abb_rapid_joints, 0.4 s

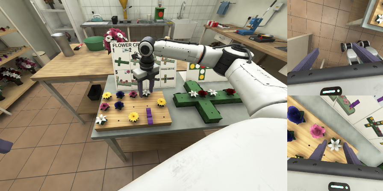R joints 86 43 -85 92 88 -93 40, 500 -225 27, 0 0 -100, 16 -99 0, 62. L joints 109 69 -82 119 -70 109 -126, 352 308 175, 0 0 -100, 0 -100 0, 128. Torso joints 356. Base. Head -26 46. Camera 142 -35 429, 62 -30 -73, -44 -90 0
T_ROB_R: MoveAbsJ [86.3,43.1,-84.5,92.5,87.6,-93.1,39.7], vmax, fine, tool0;
T_ROB_R: g_MoveTo 62.4;
T_ROB_L: MoveAbsJ [109.1,69.2,-81.7,119.1,-70.5,109.1,-126.3], vmax, fine, tool0;
T_ROB_L: g_MoveTo 128.0;
Set_torso [355.7];
Set_base [0.0,0.0,0.0];
Set_head [-25.9,46.5];

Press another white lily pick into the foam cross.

T_ROB_R: MoveAbsJ [86.1,43.2,-84.6,92.5,87.3,-92.8,39.7], vmax, fine, tool0;
T_ROB_R: g_MoveTo 22.4;
Set_head [-25.8,46.5];
